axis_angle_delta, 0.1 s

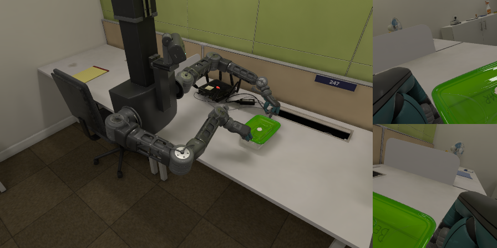R 474 232 83, 25 37 -89, 97 -3 26, 0, tips 21 44 80, 18 45 124, 6 43 74, -10 41 66. L 502 489 71, 14 -41 -90, -95 21 -24, 0, tips 21 -44 80, 17 -47 124, 6 -43 75, -10 -40 66. Base. Camera 809 -741 955, -48 63 -61, 81 59 -4

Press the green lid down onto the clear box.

right position: -0.3 0.9 -1.4; rotation: -0.56 0.80 0.21 1.0; thumb: 0.0 0.0 0.0; index: -0.1 0.2 0.1; middle: 0.0 0.0 0.0; ring: 0.0 0.0 0.0
left position: -0.3 -0.6 -0.1; rotation: -0.15 0.91 -0.39 0.2; thumb: 0.0 0.0 0.0; index: -0.1 -0.1 0.1; middle: 0.0 0.0 0.0; ring: 0.0 0.0 0.0
